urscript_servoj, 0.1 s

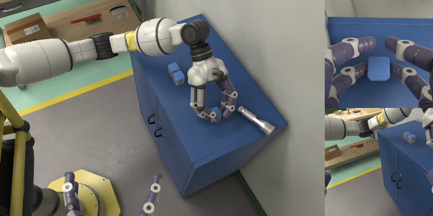R joints 32 33 -1 143 -82 76 -88, 445 -115 255, 18 96 -23, 97 -20 -10, 202, tips 29 -117 235, 29 116 235, -29 116 235, -29 -116 235. L joints 64 27 -40 82 86 -83 54, 865 119 61, 16 -70 -69, -97 -22 0, 14, tips 29 22 232, 29 -18 230, -29 -32 235, -29 32 235. Torso joints 542. Camera 552 -269 951, 10 46 -88, 98 -21 0
servoj([0.5624, 0.5786, -0.0109, 2.5002, -1.4287, 1.3207, -1.5391]) # right
rq_move(0) # right
set_thumb([0.029, -0.117, 0.235]) # right
set_index([0.029, 0.116, 0.235]) # right
set_middle([-0.029, 0.116, 0.235]) # right
set_ring([-0.029, -0.116, 0.235]) # right
servoj([1.1131, 0.4786, -0.6961, 1.4253, 1.5093, -1.4464, 0.9400]) # left
rq_move(238) # left
set_thumb([0.029, 0.022, 0.232]) # left
set_index([0.029, -0.018, 0.230]) # left
set_middle([-0.029, -0.032, 0.235]) # left
set_ring([-0.029, 0.032, 0.235]) # left
set_torso([0.542])

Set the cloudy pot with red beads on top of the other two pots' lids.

servoj([1.1236, 0.4782, -0.6933, 1.4258, 1.5127, -1.4553, 0.9472]) # left
rq_move(215) # left
set_thumb([0.029, 0.029, 0.234]) # left
set_index([0.029, -0.029, 0.234]) # left
set_middle([-0.029, -0.029, 0.234]) # left
set_ring([-0.029, 0.029, 0.234]) # left
